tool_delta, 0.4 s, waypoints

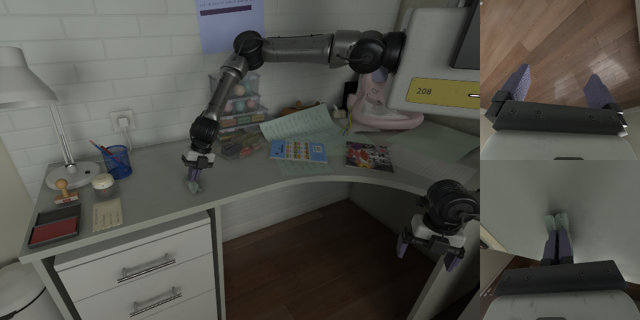R -161 489 749, -30 94 -14, 85 33 41, 3. L 462 532 452, 0 100 0, 92 0 -40, 94. Camera 1263, 0 49 87, 100 0 0

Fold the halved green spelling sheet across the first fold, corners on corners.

R500499503532500500497 L500500500500500499500
